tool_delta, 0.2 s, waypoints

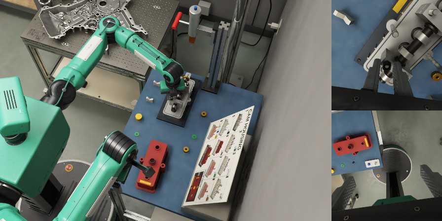R -117 1148 398, 0 100 0, -34 0 -94, 110. L 41 1561 924, -1 100 0, 99 1 13, 21. Base. Camera 1672, 1 88 48, 100 -1 0

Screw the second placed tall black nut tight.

R500500500500500500500 L500500500500500495500 B500500500
